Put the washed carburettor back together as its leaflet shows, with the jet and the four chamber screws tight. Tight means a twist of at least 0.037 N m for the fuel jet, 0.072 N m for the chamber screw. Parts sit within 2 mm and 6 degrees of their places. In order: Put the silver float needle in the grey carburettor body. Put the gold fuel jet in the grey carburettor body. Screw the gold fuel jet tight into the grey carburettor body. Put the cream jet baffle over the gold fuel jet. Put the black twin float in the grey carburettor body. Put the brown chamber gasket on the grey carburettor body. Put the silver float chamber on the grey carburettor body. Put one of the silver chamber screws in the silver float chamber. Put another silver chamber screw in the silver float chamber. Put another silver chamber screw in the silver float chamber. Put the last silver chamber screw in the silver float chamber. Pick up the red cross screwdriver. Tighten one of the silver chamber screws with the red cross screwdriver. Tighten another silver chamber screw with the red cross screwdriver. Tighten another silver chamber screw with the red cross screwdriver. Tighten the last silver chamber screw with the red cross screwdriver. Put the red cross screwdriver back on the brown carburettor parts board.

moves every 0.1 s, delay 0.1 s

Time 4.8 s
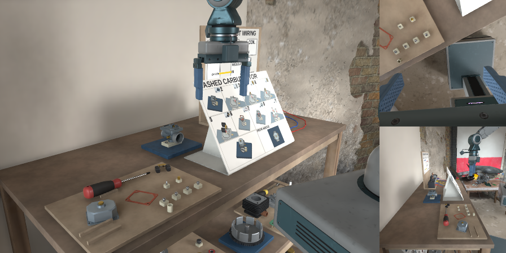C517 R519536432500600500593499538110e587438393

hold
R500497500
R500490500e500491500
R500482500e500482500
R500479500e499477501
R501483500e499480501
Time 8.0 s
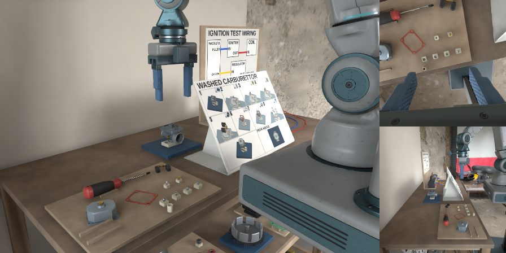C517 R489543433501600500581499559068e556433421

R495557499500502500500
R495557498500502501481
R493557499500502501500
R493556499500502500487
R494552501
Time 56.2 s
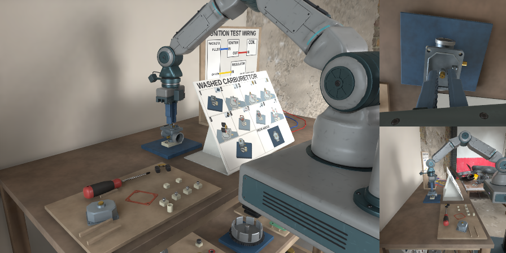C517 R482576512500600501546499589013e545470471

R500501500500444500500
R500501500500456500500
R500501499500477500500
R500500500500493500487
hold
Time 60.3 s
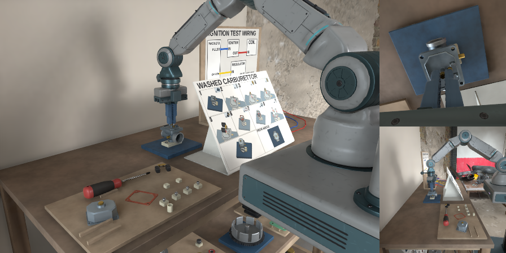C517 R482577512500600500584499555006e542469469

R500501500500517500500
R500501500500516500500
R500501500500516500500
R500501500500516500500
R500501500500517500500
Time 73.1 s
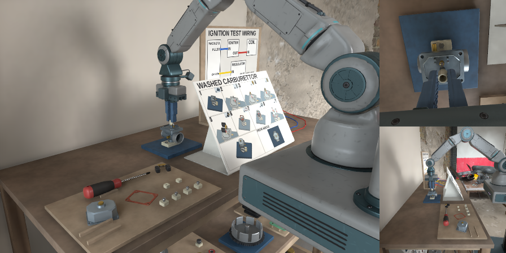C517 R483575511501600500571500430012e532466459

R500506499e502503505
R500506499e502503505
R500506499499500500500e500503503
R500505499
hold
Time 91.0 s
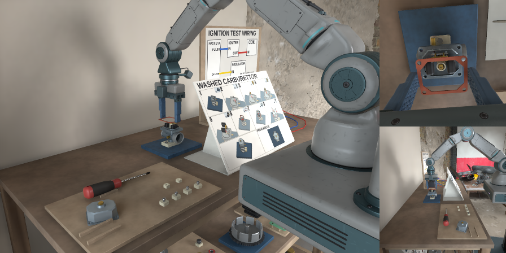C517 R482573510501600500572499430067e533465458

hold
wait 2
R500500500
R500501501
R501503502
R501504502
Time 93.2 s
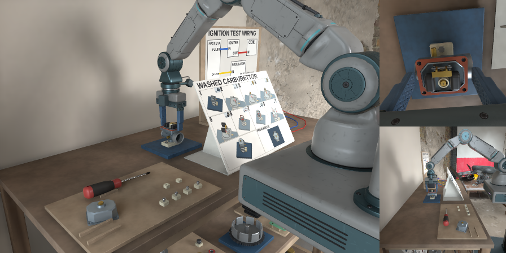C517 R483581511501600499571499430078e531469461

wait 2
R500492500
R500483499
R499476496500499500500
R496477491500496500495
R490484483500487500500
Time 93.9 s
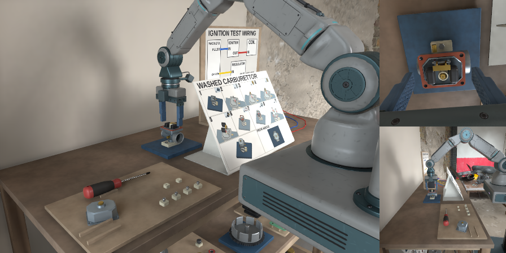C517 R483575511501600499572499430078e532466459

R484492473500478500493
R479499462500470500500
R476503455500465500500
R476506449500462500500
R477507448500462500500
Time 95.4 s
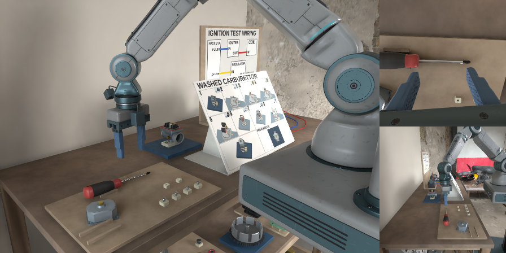C517 R458578442500600501555499583064e522460440

R487505442500462500500e485509488
R487503443500462500500
R488504446499463500500
R490505449499465500500
R493508458500471500500
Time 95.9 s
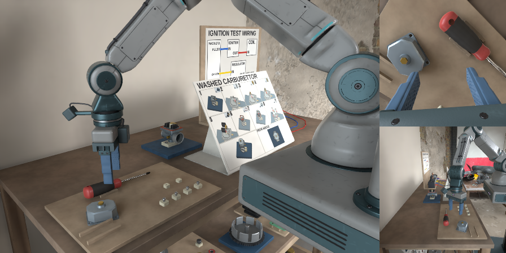C517 R451581410500600500486500599064e513466432

R494511471500479500500
R496514485500488500500
R498514494
R500509499
R501503500
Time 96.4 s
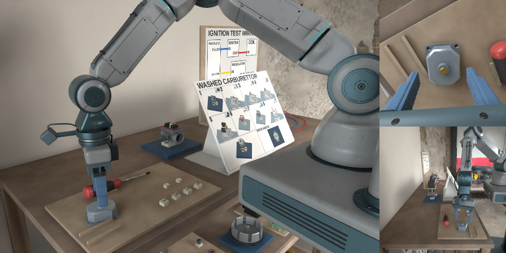C517 R448587399500600501460499592064e508470429

hold
hold
hold
R500503501
R500507502
R500510502
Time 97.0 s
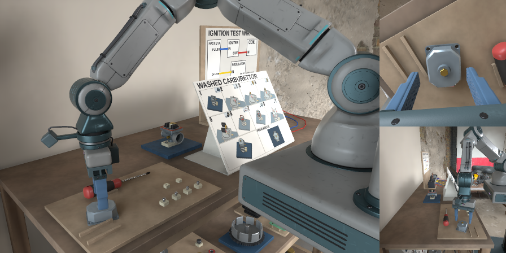C517 R449588400500600501460499592064e507472429

R500511501
R500511500
R499511500
R499510501
R499508501
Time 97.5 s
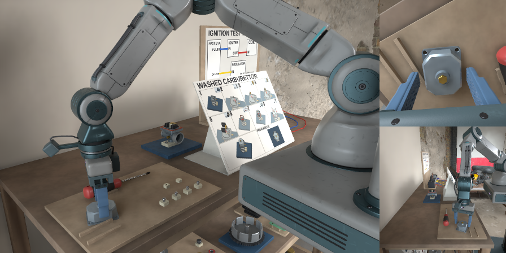C517 R448594400500600500460499592064e506474428

R500504500
hold
R500500500
R500500501500501500478
hold
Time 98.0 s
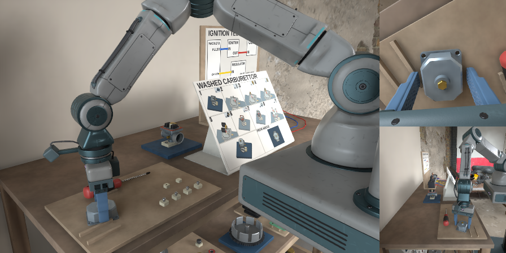C517 R448596400500600500460499592064e505476428

hold
hold
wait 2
R501493500
R501484501
R502471505
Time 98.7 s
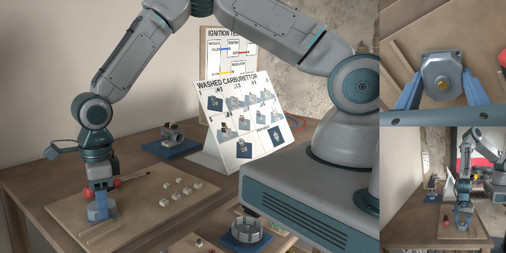C517 R448594400500600500461500592051e505475428

R504463511
R504465521500505500500
R503473531500510500500e518485517
R502483543500514500500
R502488552500515500500
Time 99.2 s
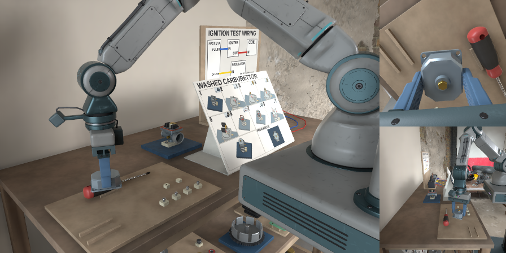C517 R450579410500600501469499595051e513466433

R504491556500516500500
R505493556500516500500
R505495557500516500500
R505494557500515500500
R506494558500515500500
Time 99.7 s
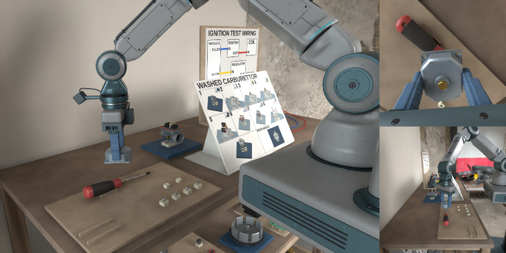C517 R451576438500600500497500600051e521464444

R507494558500516500500
R508494556500516500500
R509494554501516500500
R512493553501516500500e513505519
R514493554500516500500e515505519
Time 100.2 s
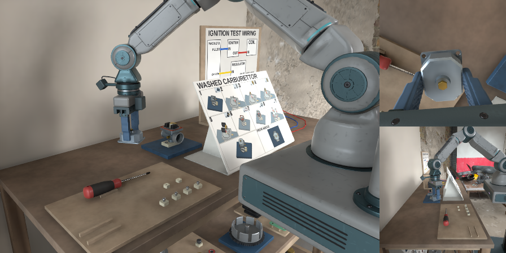C517 R456572469500600501527499596051e528465455

R516493555500516500500e514506518
R517494553500516500500
R521495551500516500500
R526496549500516500500
R534497545500516500500
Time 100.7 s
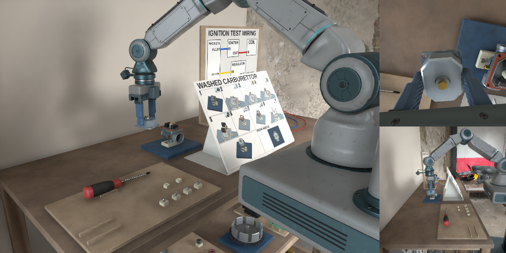C517 R466570496500600500553500585051e536468464

R538498538501515500500
R535498530501513500500
R528500523500511500500
R517506514
R509509508500503500500
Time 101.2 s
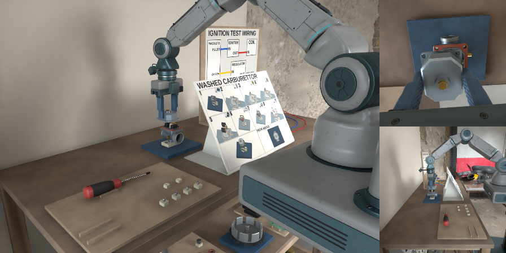C517 R481570511500600500570500572051e544467468

R504507503
hold
hold
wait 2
R500501500
R500503500
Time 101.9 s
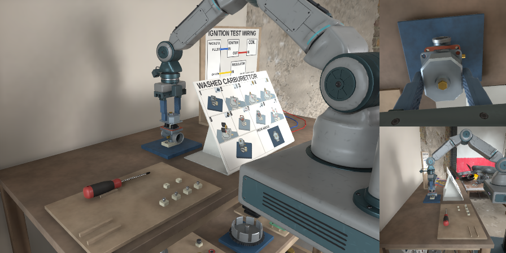C517 R482572511500600501570500571051e544467469

R500504501
R500504501
R501504501
R501504500
R501504499
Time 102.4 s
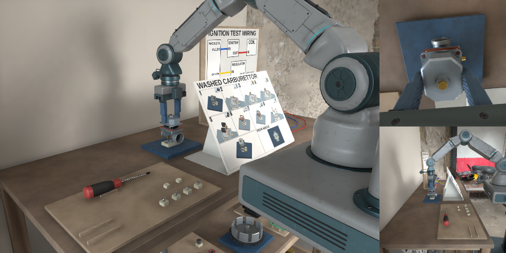C517 R482574512500600501570500571051e543468469

R501505499
R501505499
R500505500
R500505500
R500504500
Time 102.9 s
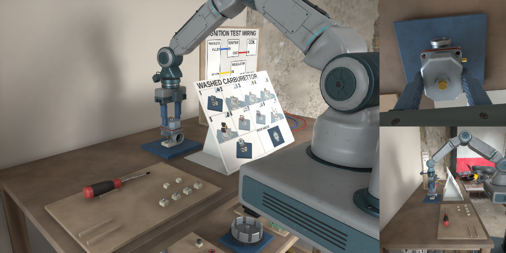C517 R482577512500600501570500571051e543470470

R500502500
hold
hold
R500501500500500500515
R500501500500500500511
hold
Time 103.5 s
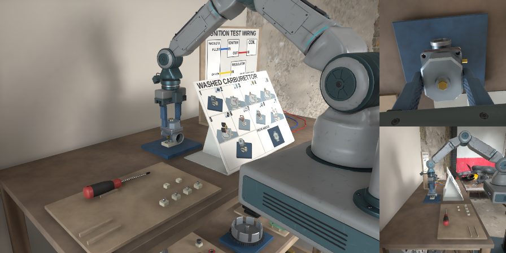C517 R482578512500600500570500571066e542470470

hold
hold
hold
R501491500
R500483499500500500503
R497475497
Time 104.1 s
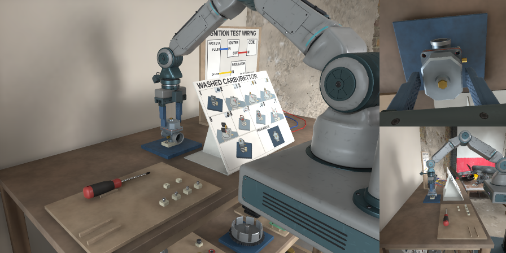C517 R482576512500600500570500571062e543470470

R493474494500499500479e503490494
R485482488500496500500
R478494480500493500468
R467504471500490500500
R462509463500488500500
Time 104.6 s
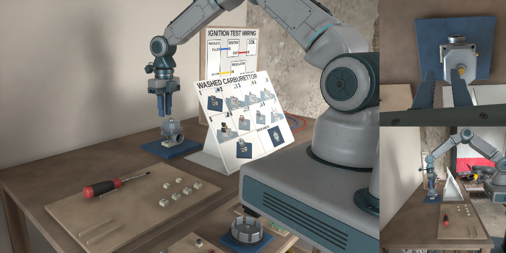C517 R473568504500600501564500577021e540466465

R470513455500488500500
R482515449500488500500
R495512445500488500500
R502509443500488500500
R507508442500488500500e500484483
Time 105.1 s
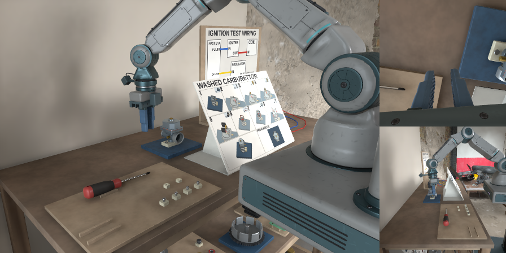C517 R465574481500600501548499588021e533465459

R509510442500488500500
R512511443500488500500
R515512443500488500500
R517512444499489500500
R518511445499489500500
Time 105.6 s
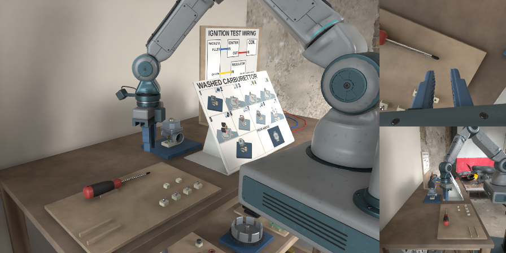C517 R471580452500600501528499596021e532458449

R519510446499488500500
R520510446500488500500
R520509447500489500500
R519508448500489499500
R517509456500490499500e490498479
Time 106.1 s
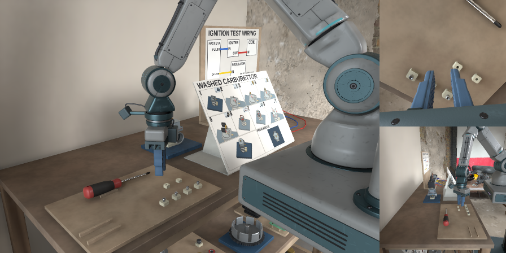C517 R481585425499600501509499600021e528453437

R514513467500492500500
R508516481
R503516491
R500511497
hold
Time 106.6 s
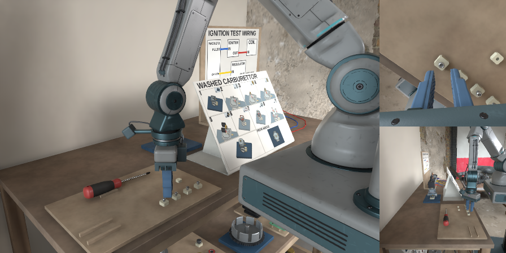C517 R485592412500600501499499600021e522454428

hold
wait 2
R499503501
R499506501
R499508500
R499507500
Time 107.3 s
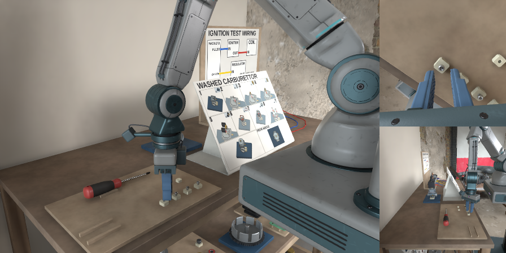C517 R485594413500600501500499600021e520456428

R499504500
hold
hold
R500500500500499500479
hold
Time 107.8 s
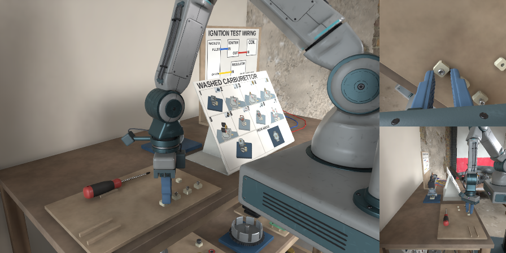C517 R485595413500600501499499600021e519457427

hold
hold
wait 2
R501491500
R501480501
R499469505
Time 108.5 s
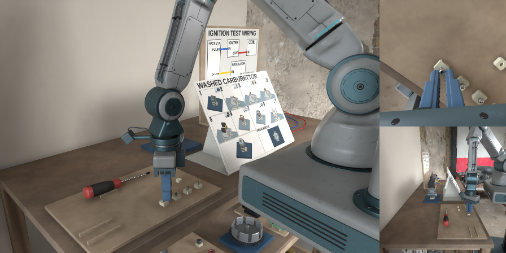C517 R485593412500600501499499600008e520456428

R496465510500499500500
R490469522500492500500
R485477533499484499500
R479485545499479499500
R476489551500477500500
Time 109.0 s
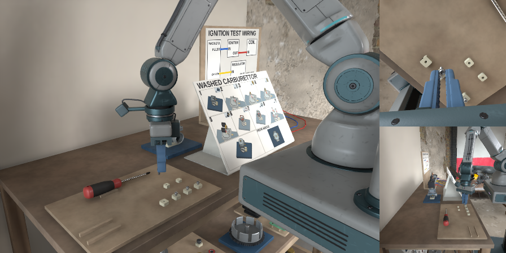C517 R480579423500600500484500599008e531450436

R477490553500477501500
R478489554500477501500e510517536
R480489555500477500500e510519535
R483490555501477500500e509519531
R488490556501477500500
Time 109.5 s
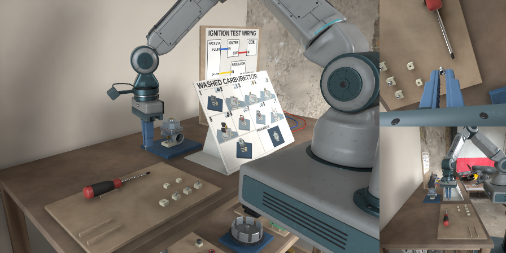C517 R468573452500600500443500582008e537460457

R494490557501477501500
R500491559500477500500
R503491559500477500500
R507491559500477500500
R510491558500477501500
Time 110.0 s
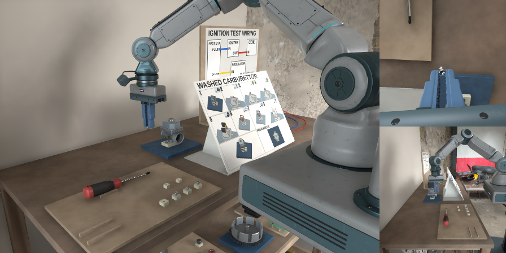C517 R467568479500600500418500557008e543467468

R515492557500477500500
R518492556501478500500
R519495555501478500500e519518519
R519498554500478501500
R518502550500480500500
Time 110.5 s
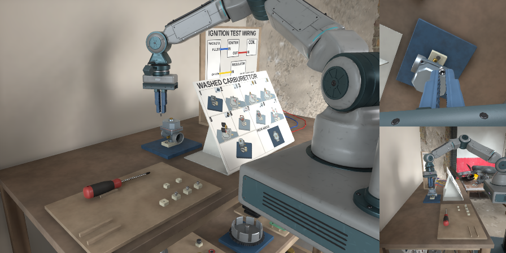C517 R475564507500600500402500520008e552475478

R515505543500483500500
R510512528501489500500
R506520516501494500500
R503523506
R500520500
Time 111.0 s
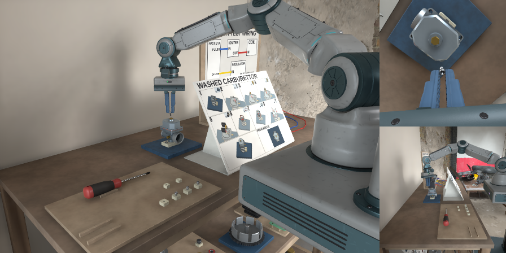C517 R480572523500600500400500499008e555486485

R499512497
R500505498
hold
hold
hold
R500499500500500502500
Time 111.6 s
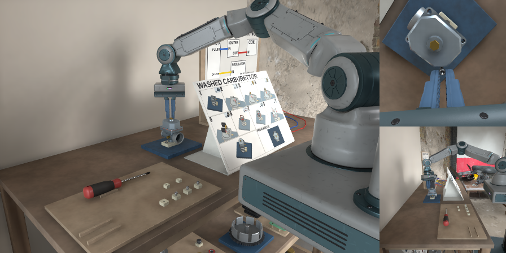C517 R480575523500600500400500499008e555487485

R500500499500500504500
R501501499500500506500
R500502498500500506500
R499502498500500504500
R499504499500500502500
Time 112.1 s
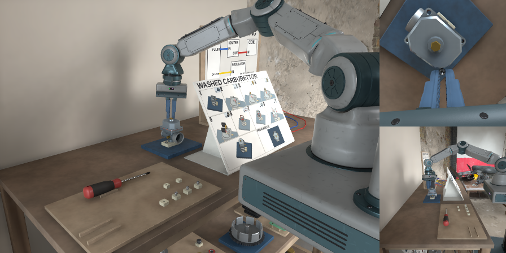C517 R480575522492600500400492499008e559486486

R500505500
R501506500
R500500500
hold
R500500500
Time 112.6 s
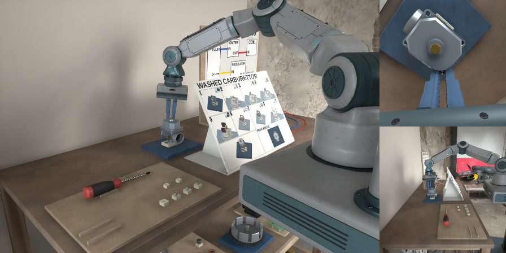C517 R480576522491600500400491499008e560486486

hold
hold
hold
hold
R500499499500500499500
R500499499500500498500
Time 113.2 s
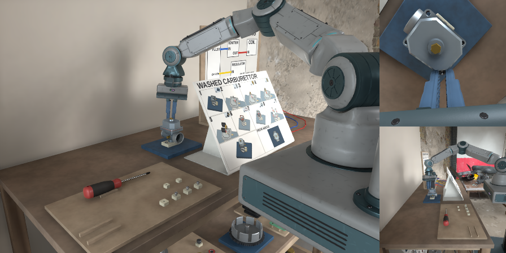C517 R480576522492600500400492499008e559486486

R500500499500500497500
R500502500
R501504500
R501505500
R501505500
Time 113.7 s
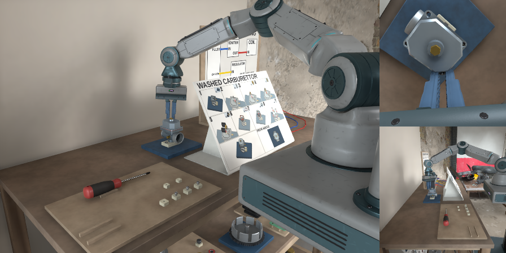C517 R480577522494600500400494499008e558487486

R500505500
R500500500
hold
hold
hold
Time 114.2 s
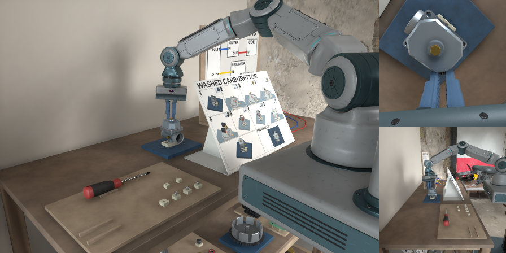C517 R480577522494600500400494499008e558487486

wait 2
R500498500
R500495500
R500493500
R500493500
R500495500
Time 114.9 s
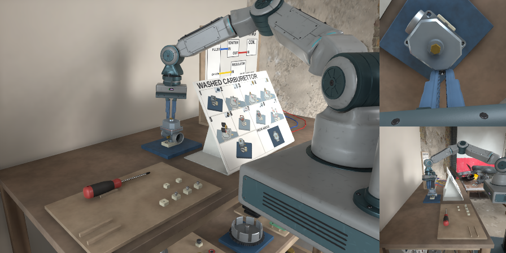C517 R480575522494600500400494499008e558485486

hold
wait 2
R501501500
R501503500
R501505500
R500506500
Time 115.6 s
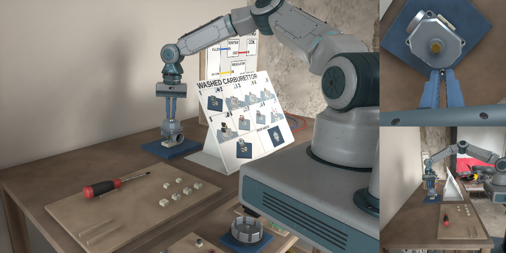C517 R481575522494600500400494499008e558486486

R500506500
R500506500
R500505500
R499505499
R499503500
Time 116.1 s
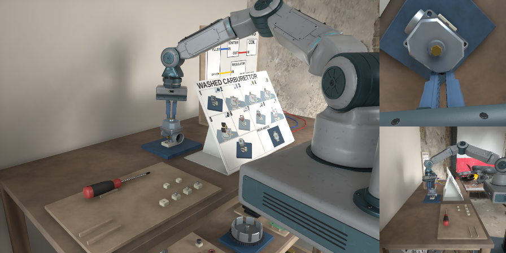C517 R481578522494600500400494499008e558487486

hold
R500500500
hold
hold
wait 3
R499499499500500500514
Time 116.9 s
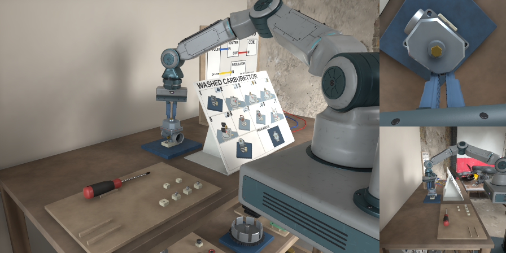C517 R481578522494600500400494499008e558487486

R499499499500500500508
hold
hold
R500496500
R500488500
R499479499
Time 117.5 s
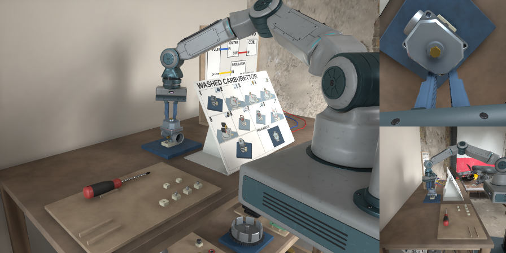C517 R480578522494600500400494499016e557487486

R497473496500501500500
R494476488500505499505
R489487476499513498500
R485499464499520497500
R481506455499524496500
